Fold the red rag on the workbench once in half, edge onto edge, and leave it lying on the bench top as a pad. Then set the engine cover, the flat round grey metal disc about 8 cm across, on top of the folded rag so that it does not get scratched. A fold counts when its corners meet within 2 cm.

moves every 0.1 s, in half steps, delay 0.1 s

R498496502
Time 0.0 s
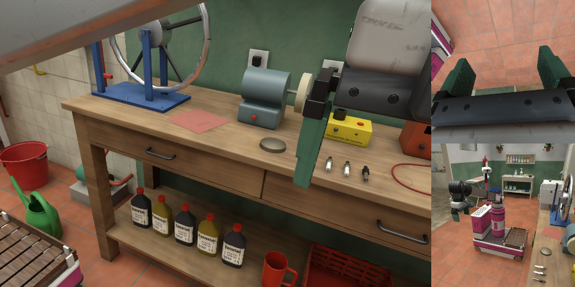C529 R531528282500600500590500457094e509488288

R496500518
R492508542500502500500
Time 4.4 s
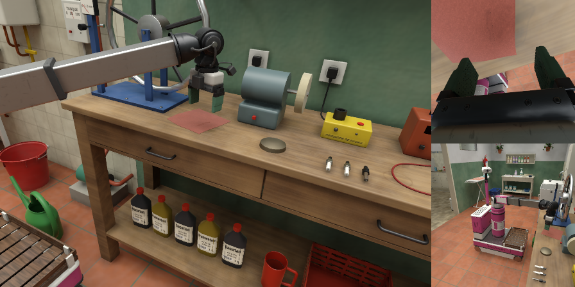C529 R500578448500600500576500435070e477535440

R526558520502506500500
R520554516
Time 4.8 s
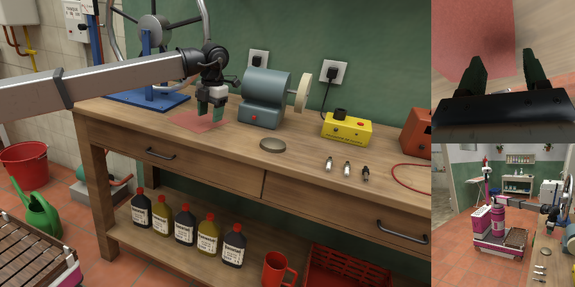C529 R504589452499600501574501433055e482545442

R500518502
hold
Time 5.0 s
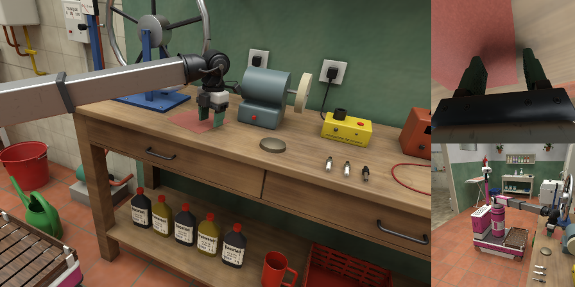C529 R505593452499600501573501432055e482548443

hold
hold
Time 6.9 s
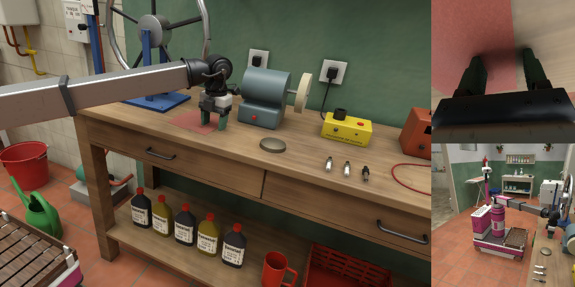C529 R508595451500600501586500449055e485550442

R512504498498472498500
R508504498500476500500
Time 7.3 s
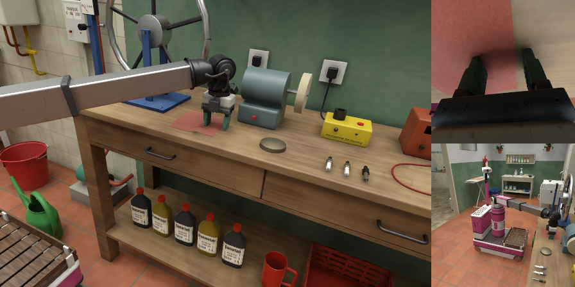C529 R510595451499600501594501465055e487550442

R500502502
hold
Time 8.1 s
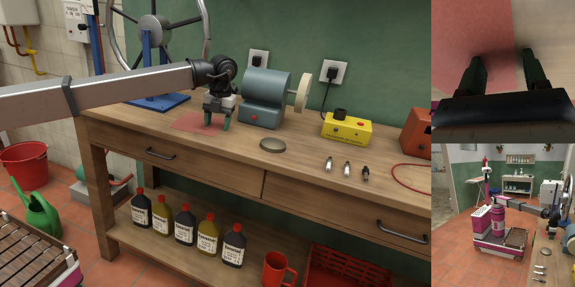C529 R510595451498600501595502468055e488550442

R486502506498500500478
R486502508
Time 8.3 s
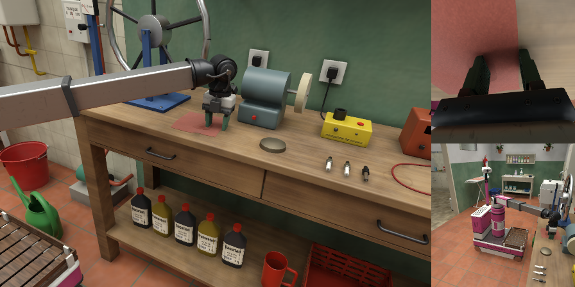C529 R510595451498600501595502468044e488550442

R486502508498500498490
R484502506
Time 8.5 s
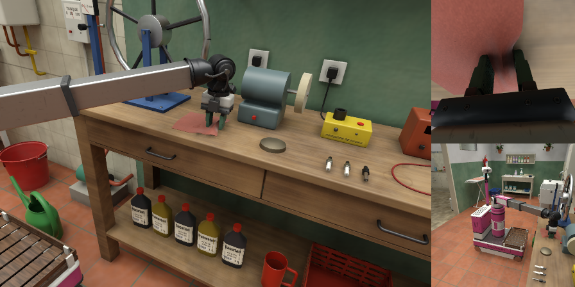C529 R509595451498600500595502468033e486550443

R484504506500500500490
R484502506500500500490
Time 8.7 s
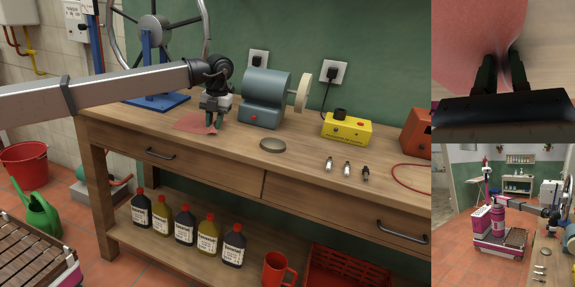C529 R507595452499600500595501468023e485550443

R486502506500500500494
R484504506500500500494
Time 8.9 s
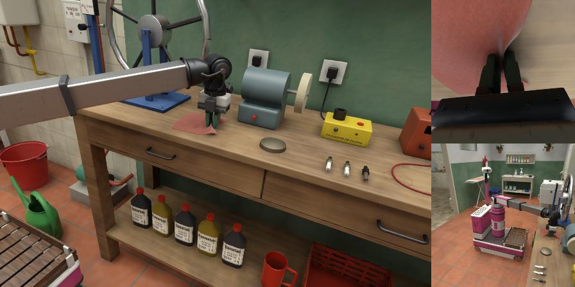C529 R506595452499600500595501468012e484550443

R488504506
R492502504
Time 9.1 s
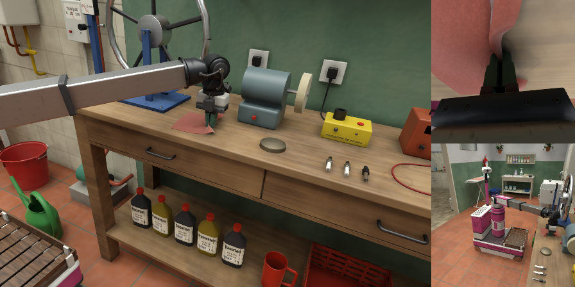C529 R505595453499600501595501468004e482550444

hold
hold
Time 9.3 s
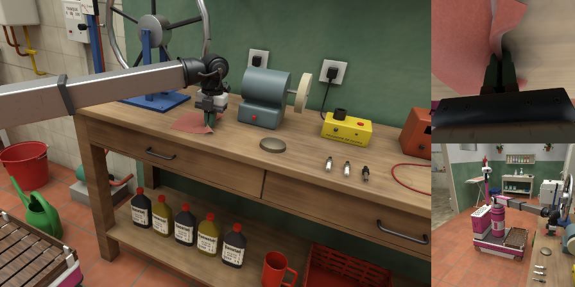C529 R504595453499600501595501468004e482550444

hold
R494484502496500494500
R488470506494500486500
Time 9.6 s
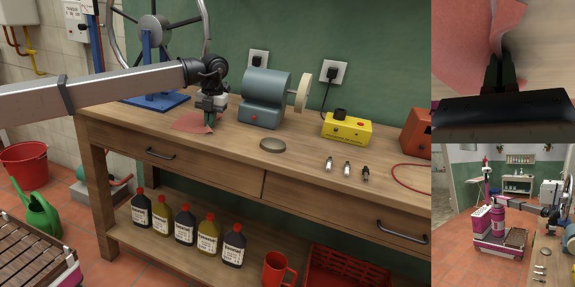C529 R504595453499600500595501468004e482550444

R480460508492500478495
R476460510490502474500
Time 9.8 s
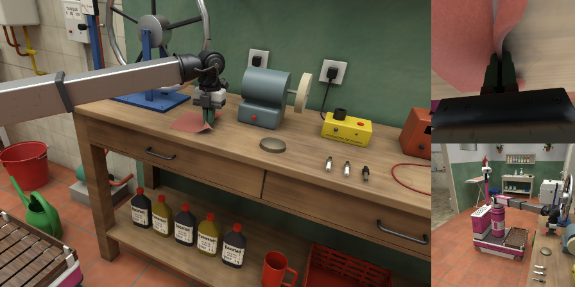C529 R503592454505600498595495468003e479548445

R470464514490502470500
R466472516488502468500
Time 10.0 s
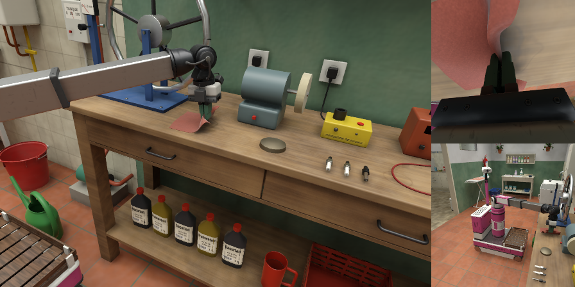C529 R500588455514599494593485467003e473545447

R462484516488504466500
R462492516488504466500
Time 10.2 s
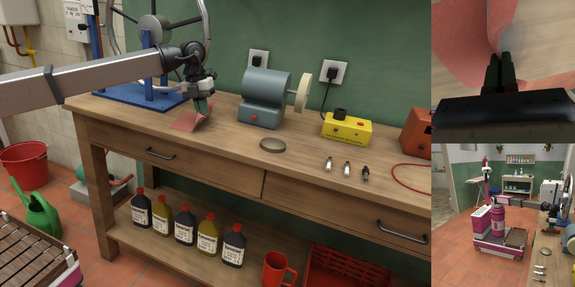C529 R497586456525596491591473468003e465544449

R464504514488504466500
R466512516486502466500
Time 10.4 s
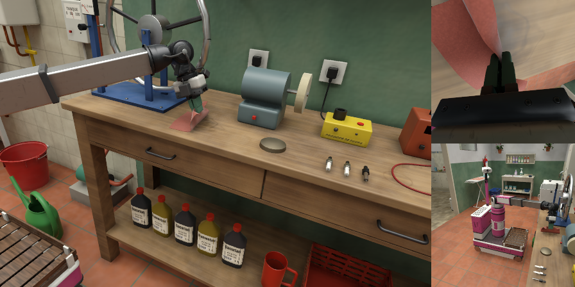C529 R493586457536592486586462467003e456545452

R470516512486502468500
R476516512486502468500
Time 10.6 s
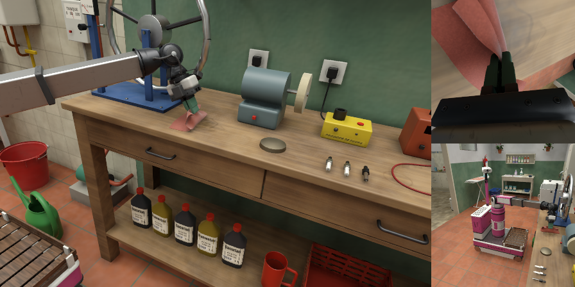C529 R490587459546587482581450469003e448548455

R484514506488502470500
R490510506490500476525
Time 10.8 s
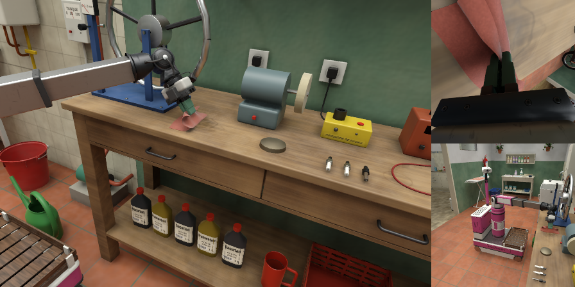C529 R488589460555580478575440471003e441553458

R494506502494500486500
R498500502498500494500
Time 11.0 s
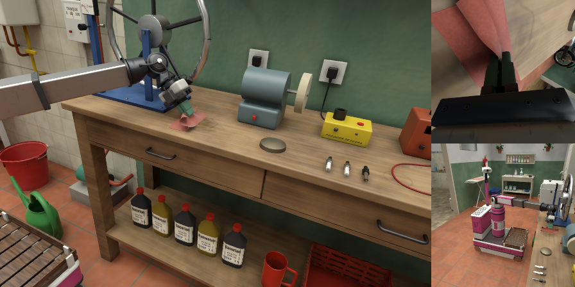C529 R487590460561575475570434473011e437557459

hold
R498496502500500500508
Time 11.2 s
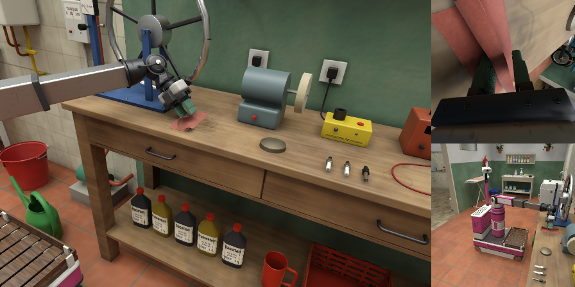C529 R487590460562574475569433473028e435558460

R486494506
R472488512500500502510
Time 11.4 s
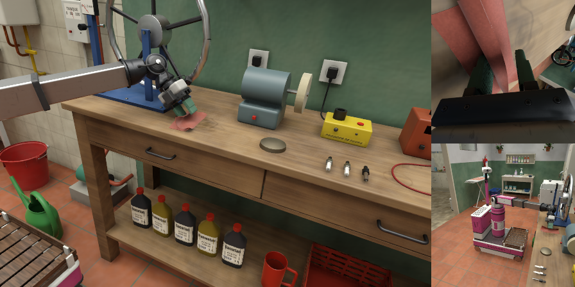C529 R487590460562574475569433473036e435558460

R464482514502500506500
R466478514506500512520
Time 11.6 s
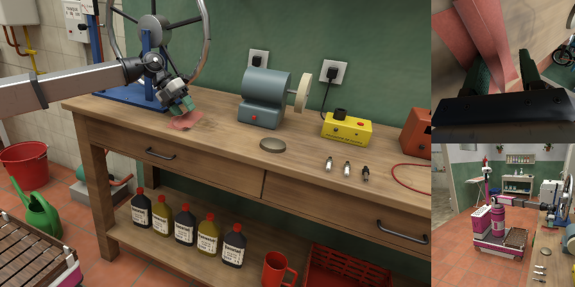C529 R484589461561575475570434473046e433557460

R474472512510500522500
R482464508512500530528
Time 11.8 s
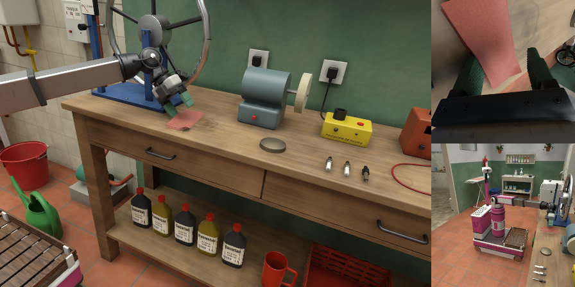C529 R480587462558578477573438471066e431554461

R496456504514500536500
R504452498516500538500
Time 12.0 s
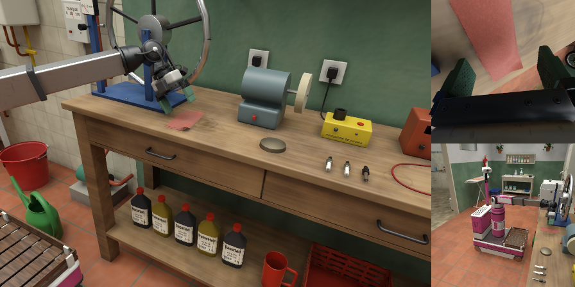C529 R479583463549585480579448469094e433548460

R508454484516500538500
R504462466514500538500
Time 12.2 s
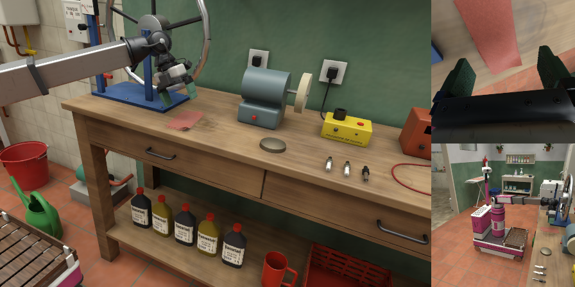C529 R480578463537592485585461466094e439541459

R495476444514500536500
R487488430512500532500
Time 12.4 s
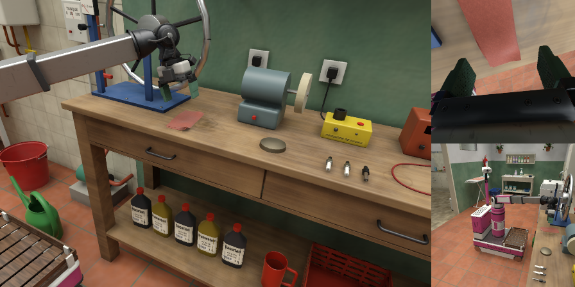C529 R480575459524596490590474465094e445535454

R487496448508500520500
R494498478
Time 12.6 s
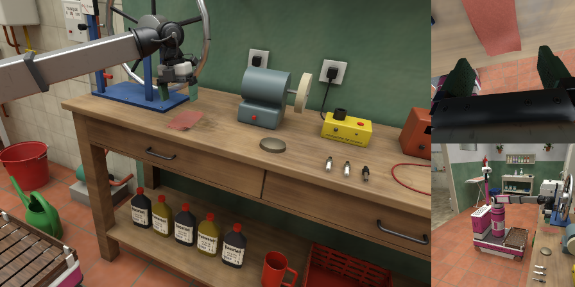C529 R478575451514599494592485464094e449533446

hold
R500498502
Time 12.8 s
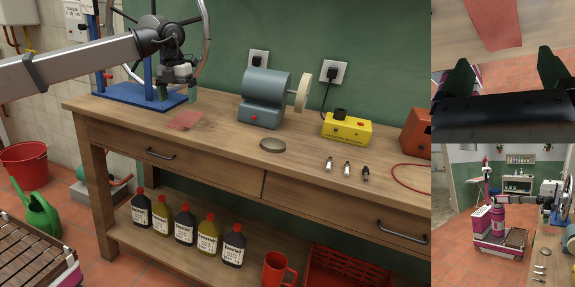C529 R478575450512599495592486464094e450533443

hold
hold
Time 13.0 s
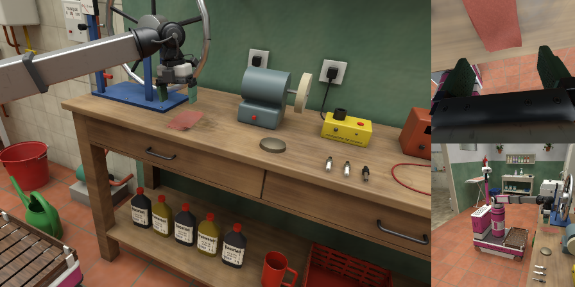C529 R478575450513599495592486464094e450533443

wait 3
R520502494500500502500
R544504484502500504500
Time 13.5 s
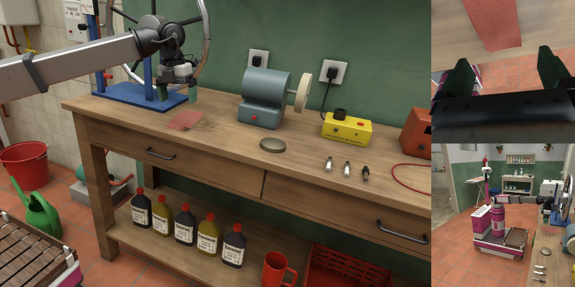C529 R478575450513599494592486464094e450533443

R572508475
R586508469502500504500
